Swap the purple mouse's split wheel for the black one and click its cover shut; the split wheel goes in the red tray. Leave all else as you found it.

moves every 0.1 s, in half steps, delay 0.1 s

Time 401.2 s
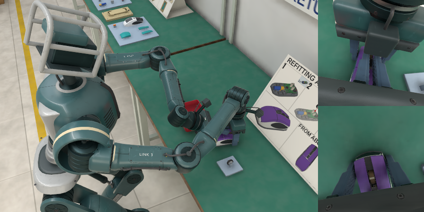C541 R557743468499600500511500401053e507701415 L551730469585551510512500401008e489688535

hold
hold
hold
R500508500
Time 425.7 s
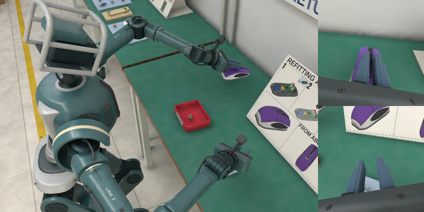C541 R559718433555549568578500437022e473691346 L576716553587547518520500402008e465675580

L531498600500496500500
L530500602
L531500600500498500500
L529504596500498500500e514502487
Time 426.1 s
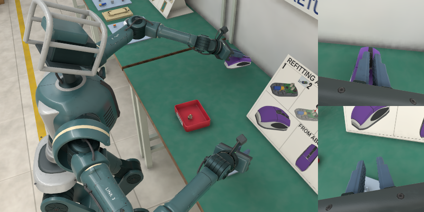C541 R559718433555549568578500437022e473691346 L583716575586547520523500403008e464676581

L524526575
L516548553501498498500
L509558525
L502548508
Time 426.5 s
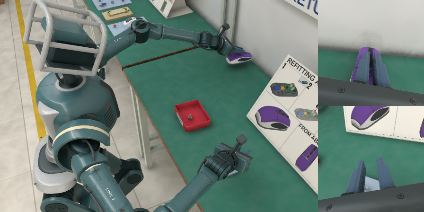C541 R559718433555550568578500437022e473691346 L588723593586546522524500403008e468680578

L501534498
L499524497
L498514499
hold
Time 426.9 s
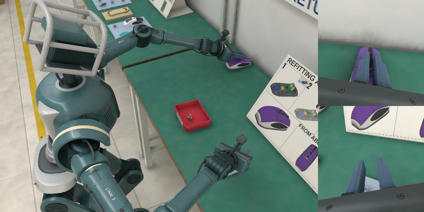C541 R559718433555549568578500437022e473691346 L588730593586546522524500403008e469685577

hold
L500500500
hold
L500502500
L500504500500500500516
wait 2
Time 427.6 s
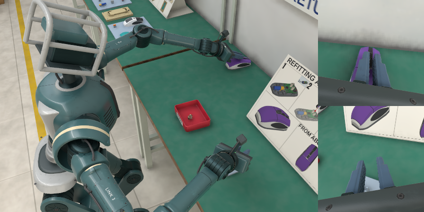C541 R559718433555549568578500437022e473691346 L588730593586546522524500403008e469685577

hold
L500496500
L494480499
L486462501499500502540
